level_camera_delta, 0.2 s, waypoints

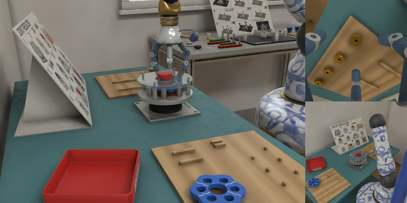R 50 294 1073, 0 100 0, -89 0 -46, 88, tips 0 -59 147, 40 23 147, -45 25 147. Base. Camera 361, -1 36 93, 100 3 0

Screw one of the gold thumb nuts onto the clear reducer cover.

R500511500501503501481t500509500i489494500m510494500 B500500500
